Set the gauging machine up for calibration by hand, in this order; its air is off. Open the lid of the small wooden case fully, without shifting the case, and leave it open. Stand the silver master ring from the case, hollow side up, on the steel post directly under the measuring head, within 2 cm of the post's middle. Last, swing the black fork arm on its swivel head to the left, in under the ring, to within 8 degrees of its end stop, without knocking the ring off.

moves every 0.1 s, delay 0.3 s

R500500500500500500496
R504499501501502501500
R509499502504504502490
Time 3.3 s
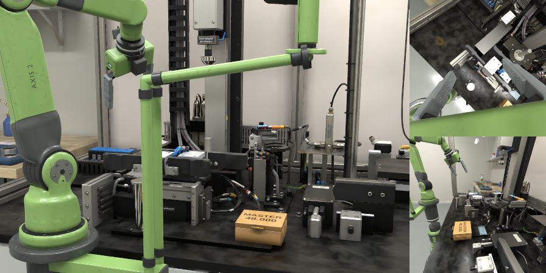C510 R452524549485581556572470563104

R516498504507507504500
R523497505510510506492
R528497505511512507500
R530498505512513507492
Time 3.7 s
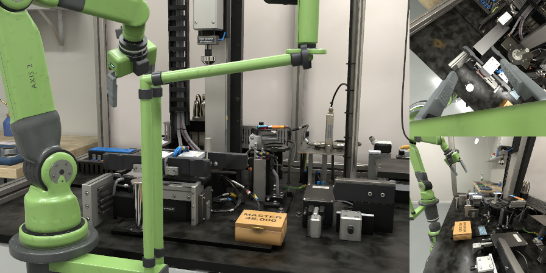C510 R455524550485578561576469557094

R530499504512514506500
R530500502512514506493
R530502501512514506500
R531504500511514506492
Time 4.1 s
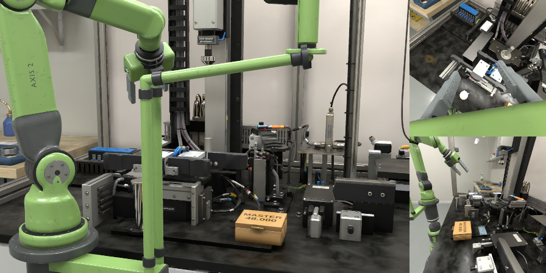C510 R468523552491565576588470537080

R531505498511515505500
R531507497511515505492
R531510495510516506500
R530512494509516506493
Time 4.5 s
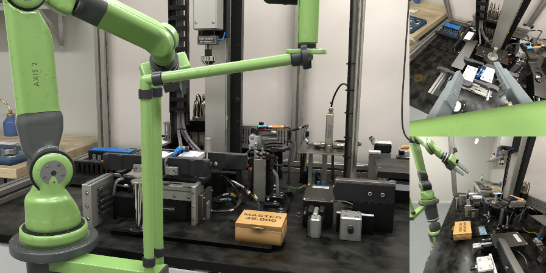C510 R481524552502550586596474513066

R530514492508517505500
R531516490507517505493
R531520487505518506500
R530522485504518506492
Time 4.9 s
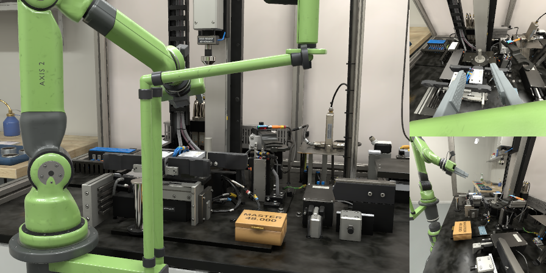C510 R493529550519539590598482487052

R528525484503518506500
R528528482502519506492
R527531480500519506500
R526533478498518507493
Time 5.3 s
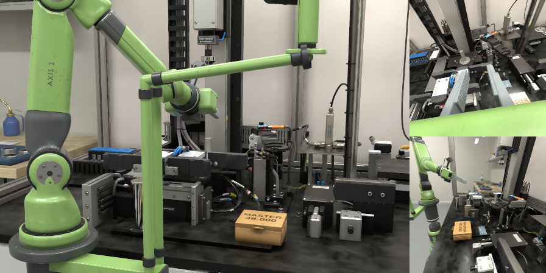C510 R506538544538536585592492462038

R524536476497518507500
R523537475496518507492
R521540474495518508500
R519541473494517508493
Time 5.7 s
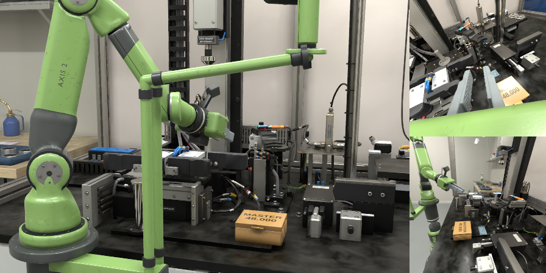C510 R517552535556541572579500439024

R518543471494516509500
R516544470493516509497
R515544470493516509500
R512543471492515509495
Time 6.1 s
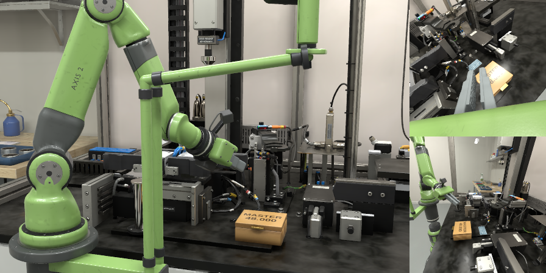C510 R526570524565554553562503422010

R509536475493512508500
R506528481495508506500
R504516489497505503500
hold
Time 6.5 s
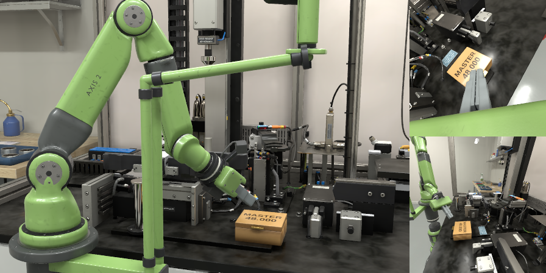C510 R531587512567567533544501410000

hold
R500500500
hold
hold
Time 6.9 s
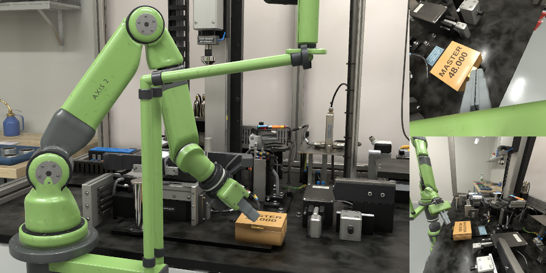C510 R532591509566569529540500408000

R500501500
R501510499
R502520498
R503527497
R503528497
R503523501
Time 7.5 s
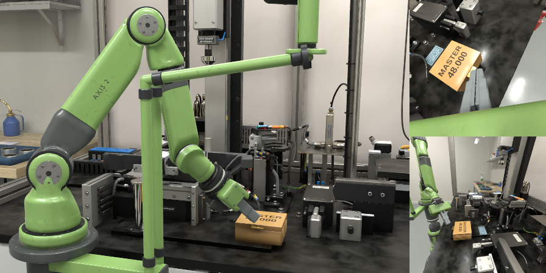C510 R532594509566569529540500408000

R503515505
R503506508
R503499508
R502492506
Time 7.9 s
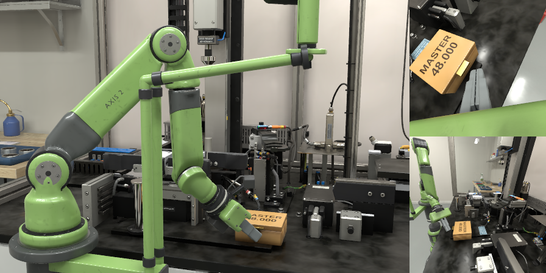C510 R534605509566569529540500408000

R500487503
R500482502500498500500
R500479504501495500500
R501476507501493499500
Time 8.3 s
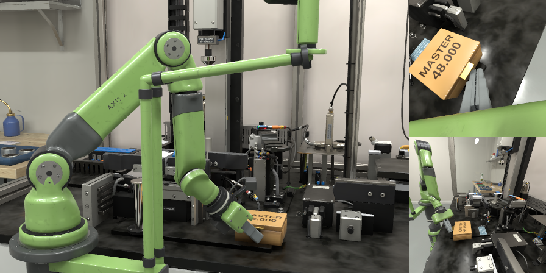C510 R535603511566569529540500408000

R502476510501490498500
R502478512501489498500
R502480513501488499500
R503483514501489499500
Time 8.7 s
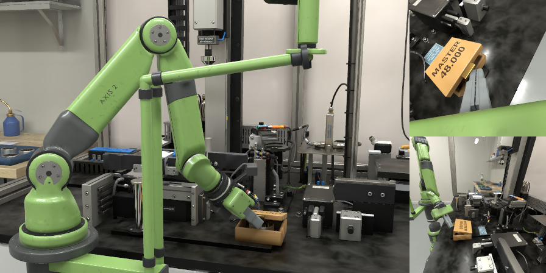C510 R535594514564568534547500412000

R503484514502489498500
R503486516502488498500
R503487516501488498500
R504488517501489498500
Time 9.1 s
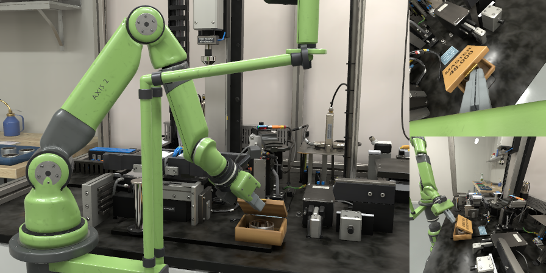C510 R536586519559566546561500421000

R504490517502489499500
R504491518502488499500
R504493518502488499500
R504495519502488499500
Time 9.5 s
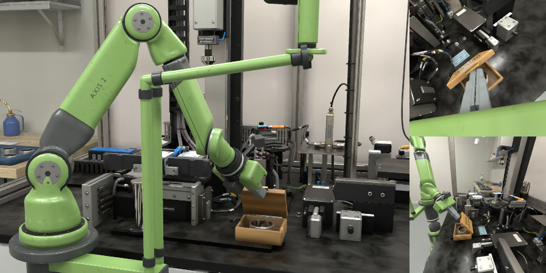C510 R537581526552564556573500432000

R503496518502489499500
R503497518502489498500
R504498518502489499500
R504499518501489499500
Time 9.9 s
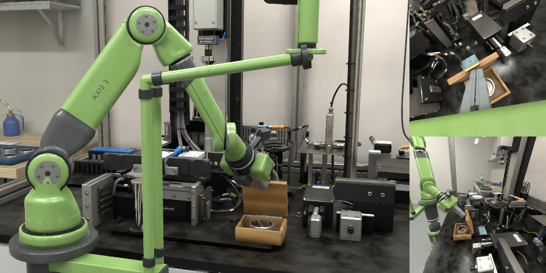C510 R539578534542562566584500446000

R505500519501490499500
R505501519502493499500
R505503517
R503502510500499500500
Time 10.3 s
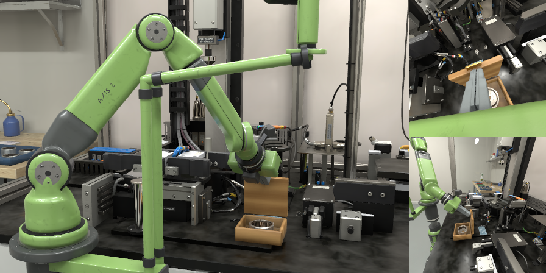C510 R540577541532560573592500460000

hold
hold
hold
R497507492498500501540
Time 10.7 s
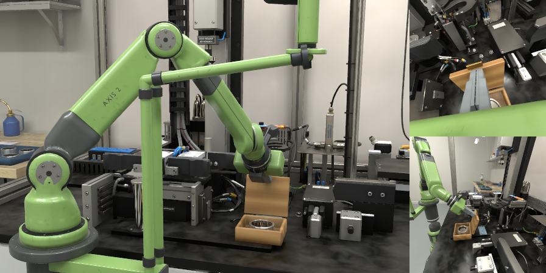C510 R542578547529559575594500465000

R494514482495500502540
R492520474490500504540
R491523471485500506540
R491524471483500506540
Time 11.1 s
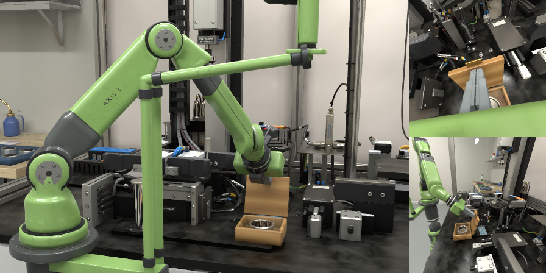C510 R540581544528562574594500465003

R491522472484500506539
R492517478487500505500
R495512484491500504500
R497507492495500502500
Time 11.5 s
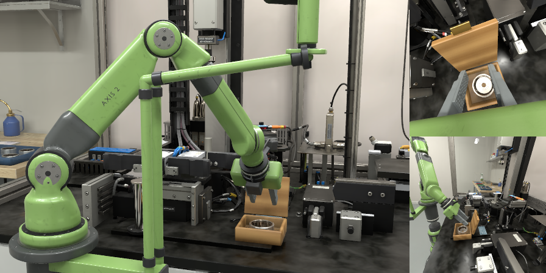C510 R537590532522578558594500465057

hold
hold
hold
hold
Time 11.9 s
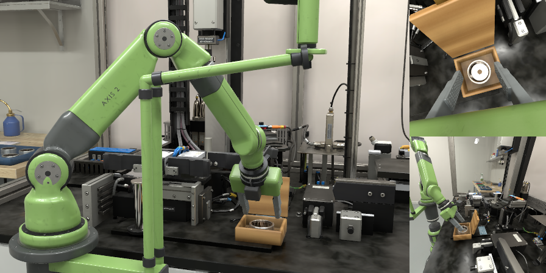C510 R535594527520584551593500465068

R501506503
R502513505
R502516505
R501515503
R501514501
R500513500
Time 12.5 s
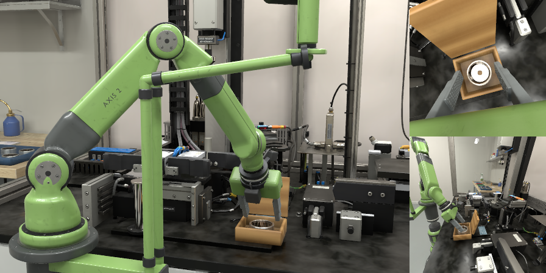C510 R536597529519584551594500465068

R500508500
hold
hold
R500500500500500500481
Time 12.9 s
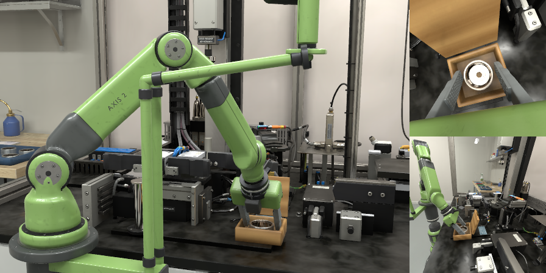C510 R536603529519584551594500465068

hold
hold
hold
hold
hold
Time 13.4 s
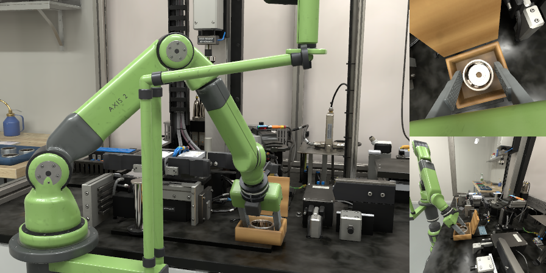C510 R536603529519584551594500465064

hold
hold
R500489500
R500478500
R499467501
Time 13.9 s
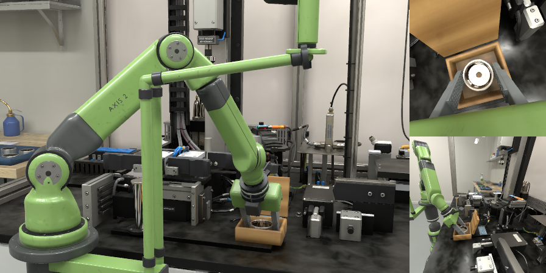C510 R536603529519584551594500465060

R497462502
R495455504500499500500
R493450506
R491447508
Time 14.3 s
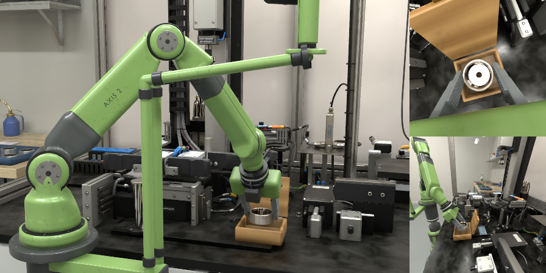C510 R535591530519584551594500465060

R491448511501499500500
R490450516501498500500
R488453522
R484461532500498500500
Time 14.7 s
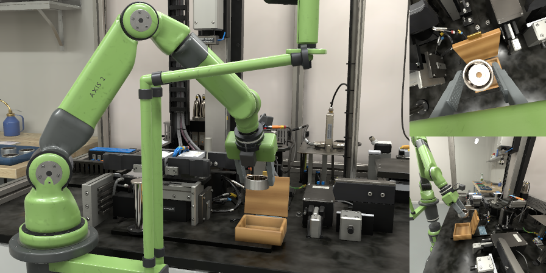C510 R532570533519584551594500466060

R481470539500497500500
R479481545500497500500
R478490548500497500500
R478497551501497500500
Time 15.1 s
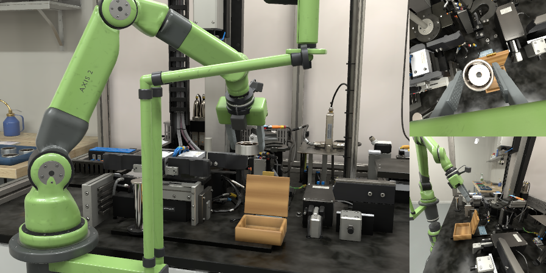C510 R525553545517584552595500469060

R480500550501497500500
R481501551501497500500
R481500550500497500500
R482500549500497500500
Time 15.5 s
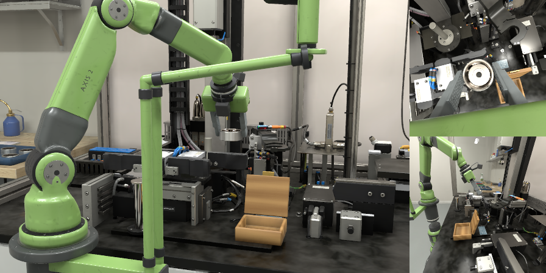C510 R516551566515584552596500473060

R483500546501497500500
R486500536
R490499524501499500500
R496499512
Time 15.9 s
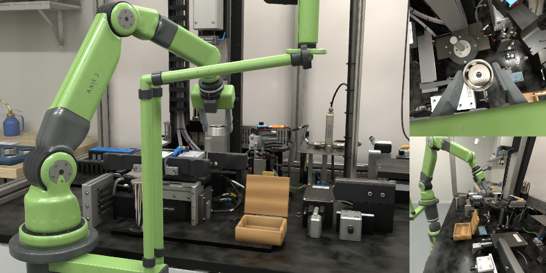C510 R508551586513584552597500477060

hold
hold
hold
hold
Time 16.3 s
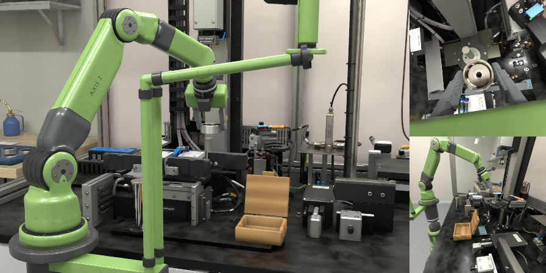C510 R505552593512584553597500478060

R499500510
R498500522
R496501534
R497502539
R497505535
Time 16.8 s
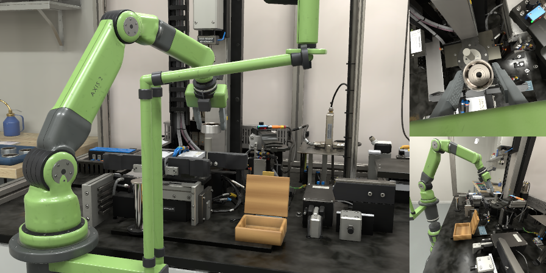C510 R505552597512584553597500478060

R497508527
R498512515
R499514506
R501511501
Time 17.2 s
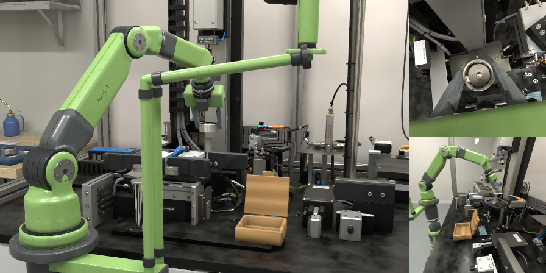C510 R503554611512584553597500478060

R500508499
R500504499
hold
hold
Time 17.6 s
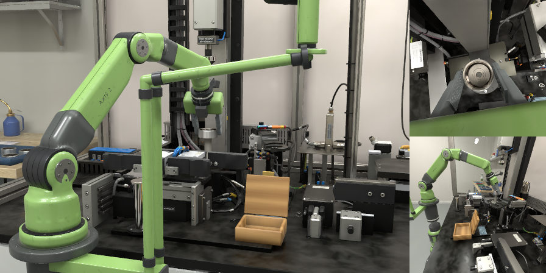C510 R503559613512584553597500478060

R500499500500500500500
hold
hold
hold
R500500500500500500521
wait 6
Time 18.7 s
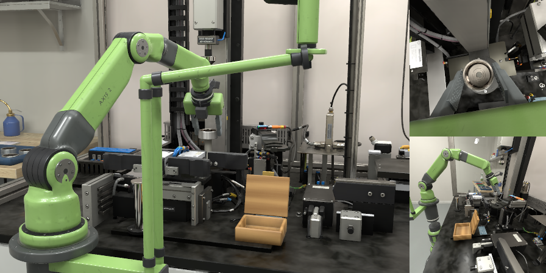C510 R503559613512584553597500478060

hold
R500497498
R498489493
R501481487
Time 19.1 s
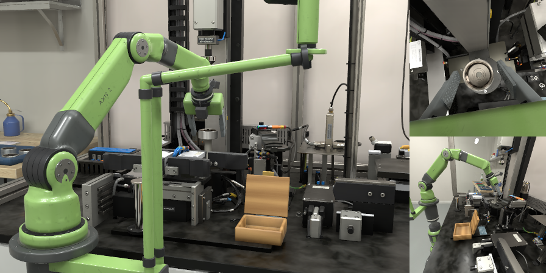C510 R503559613512584553597500478081

R508477481
R521480478500500500460
R537488478502502499460
R548496480506505498460
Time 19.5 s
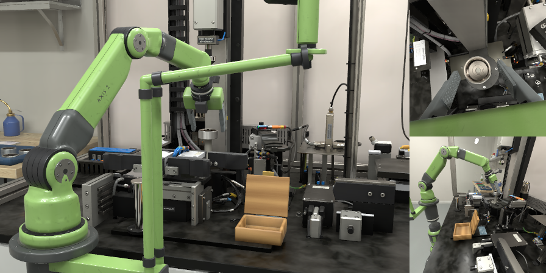C510 R504552608512584553597500477081

R550499482509509496500
R548499483511512494460
R547499483513514494460
R546499484514514494460
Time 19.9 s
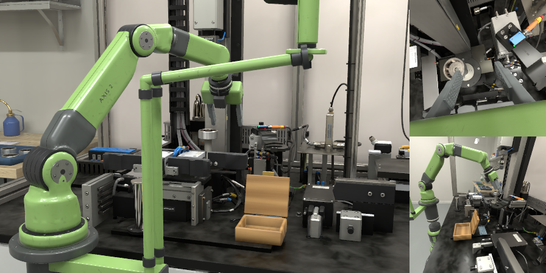C510 R522549600518579558596499471056

R545498484513513494460
R541500485511512494500
R530504489509509495500
R519508493506506497500
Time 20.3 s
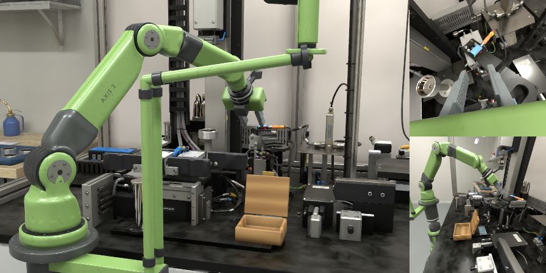C510 R542548593536565567588499453032

R511512495503504498500
R506515497
R502518499
R500517500
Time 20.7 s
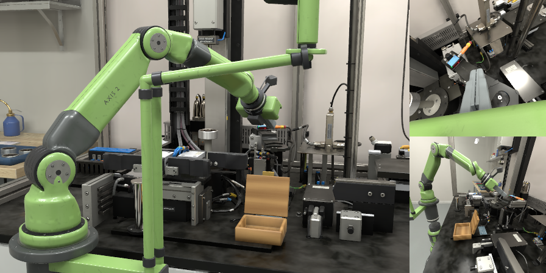C510 R551551589546556569583500444000

R499514500
R500510501
R500507501
R500507500
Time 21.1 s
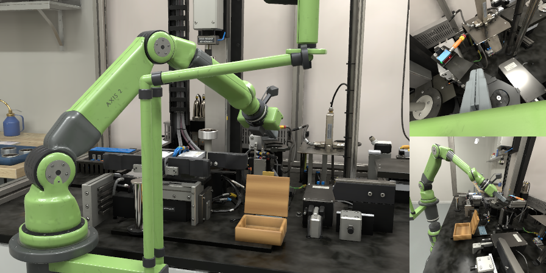C510 R552558589547556568583500444000

R500510500
R500513500500500501500
R499516500
R499518500
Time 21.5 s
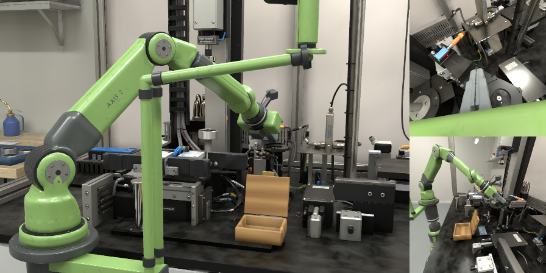C510 R552559589547555569583499444000

R499519500
R499519500
hold
hold
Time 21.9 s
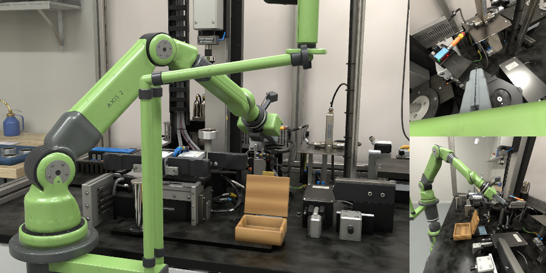C510 R552561589547554570583500444000

R494511499
R487507499498499502500
R478506500498497502500
R470506502498495501500
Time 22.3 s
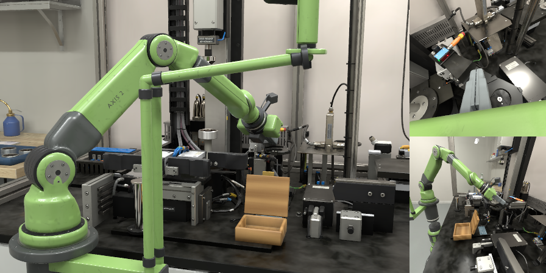C510 R551561589548554570583500444000

R465506507499494501500
R463506511499493501500
R464506515499493501500
R466506519499493501500
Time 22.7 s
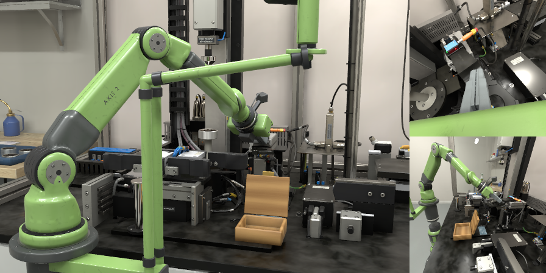C510 R541561590544555571585500448000

R469506523499492501500
R472506525499492501500
R477506525499493500500
R482506524499494500500
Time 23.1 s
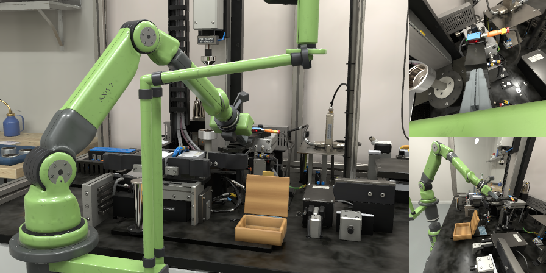C510 R527561597536555575590500457000

R486506523499495501500
R488506523499496501500
R491506520499496501500
R493506517
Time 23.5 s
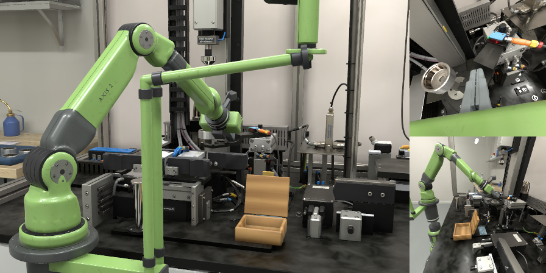C510 R520561607530555578593499464000

R495506515499497501500
R496506514
R497506508
hold
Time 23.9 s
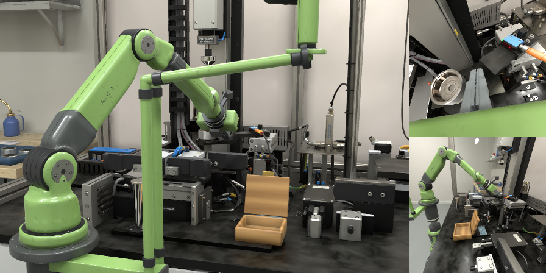C510 R518561614527555579595499468000

hold
R498498501
R499490500
R500480498
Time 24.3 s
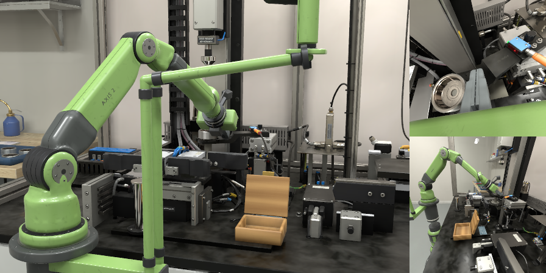C510 R517561616527555579595499469000

R500473493500500500509
R496471483
R492474473500500500540
R488477465500500500540
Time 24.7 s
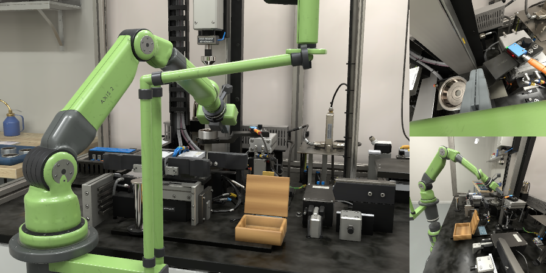C510 R517554614526556579595500469000

R486480459500499500540
R486483458500499500540
R487485460500500500540
R489489469500500500540
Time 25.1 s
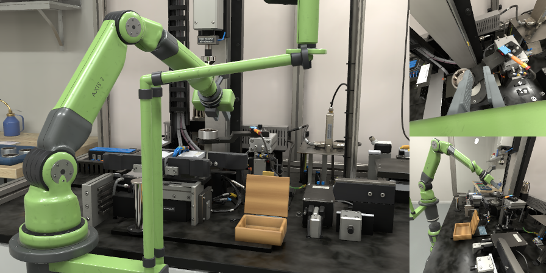C510 R513544601526556579595500469039

R492494480500500501537
R496498490
R499499496
hold
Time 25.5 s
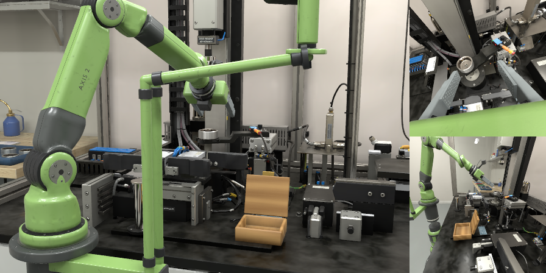C510 R508539587526555579595500469096

hold
hold
hold
hold
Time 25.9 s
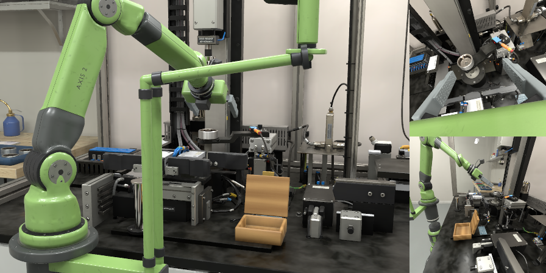C510 R508539586525556579595500469104

hold
hold
hold
hold
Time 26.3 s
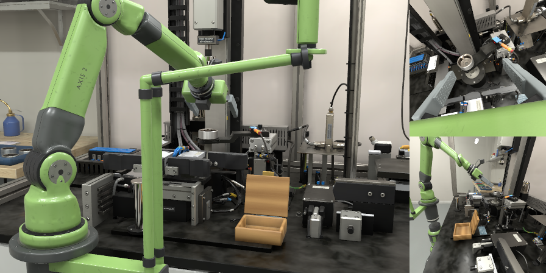C510 R508539586525556579595500469104

hold
hold
hold
hold
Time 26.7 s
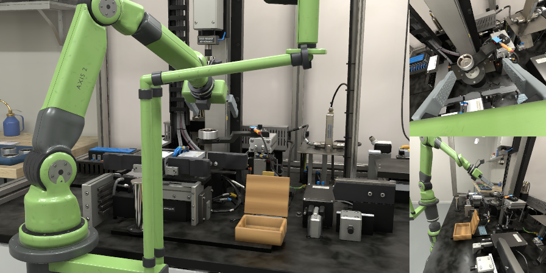C510 R508539586525556579595500469104

done
